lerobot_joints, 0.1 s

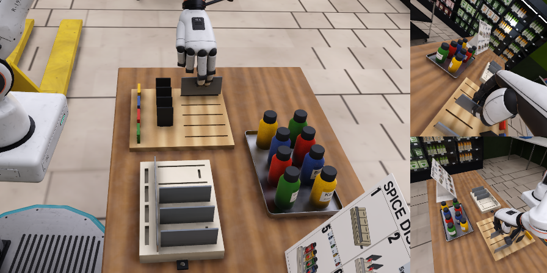R joints -36 30 89 -65 101 97, 576 212 962, 0 -5 -100, 15 -99 4, 0, tips 22 55 176, 34 75 178, 10 74 177, -14 60 80, -31 59 73. Torso joints 505. Base. Camera 535 -839 1644, 5 76 -65, 100 -1 6
{"j1.pos": -36.5, "j2.pos": 30.2, "j3.pos": 88.6, "j4.pos": -65.4, "j5.pos": 101.1, "j6.pos": 97.3, "grip.pos": 0, "thumb_x.pos": 21.9, "thumb_y.pos": 55.1, "thumb_z.pos": 175.8, "index_x.pos": 34.1, "index_y.pos": 74.7, "index_z.pos": 177.7, "middle_x.pos": 9.7, "middle_y.pos": 74.4, "middle_z.pos": 177.2, "ring_x.pos": -14.0, "ring_y.pos": 60.2, "ring_z.pos": 80.0, "little_x.pos": -31.0, "little_y.pos": 59.3, "little_z.pos": 72.5, "t1.pos": 505.0, "forward.pos": 0.0, "left.pos": 0.0, "turn_left.pos": 0.0}

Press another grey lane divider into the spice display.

{"j1.pos": -33.6, "j2.pos": 25.9, "j3.pos": 94.0, "j4.pos": -65.4, "j5.pos": 98.2, "j6.pos": 97.1, "grip.pos": 0, "thumb_x.pos": 23.7, "thumb_y.pos": 79.4, "thumb_z.pos": 166.6, "index_x.pos": 30.9, "index_y.pos": 62.3, "index_z.pos": 172.7, "middle_x.pos": 8.1, "middle_y.pos": 62.3, "middle_z.pos": 171.1, "ring_x.pos": -14.2, "ring_y.pos": 60.6, "ring_z.pos": 79.9, "little_x.pos": -30.4, "little_y.pos": 59.3, "little_z.pos": 72.4, "t1.pos": 505.0, "forward.pos": 0.0, "left.pos": 0.0, "turn_left.pos": 0.0}
